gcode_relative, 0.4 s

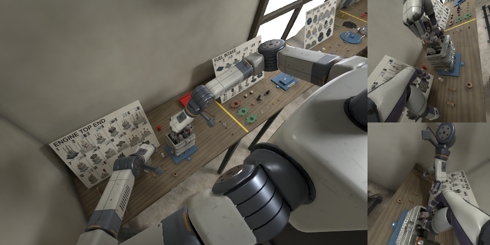R 418 131 229, 1 -1 -100, 15 99 -1, 13, tips 15 27 124, 15 66 125, 6 43 74, -10 40 66, -21 39 59. L 417 297 169, 0 0 -100, -67 74 0, 81, tips 15 2 124, 24 -95 125, 6 -95 125, -10 -40 66, -21 -39 59. Base. Camera 88 344 950, 44 -31 -84, -58 -82 0

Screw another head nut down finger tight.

T1 G91 G1 X0.9 Y0.2 Z-0.1 A-0.2 B0.3 C32.1 S12.7
